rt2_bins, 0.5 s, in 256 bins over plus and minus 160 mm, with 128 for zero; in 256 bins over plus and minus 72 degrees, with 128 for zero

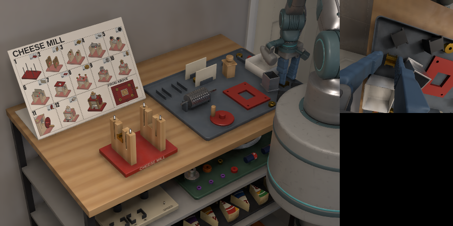R 463 -263 33, 0 0 -100, -3 100 0, 34. Base. Camera -759 1073 1165, 67 -46 -59, -56 -83 1

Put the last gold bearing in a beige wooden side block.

0 127 128 122 128 128 128 160 128 128 128
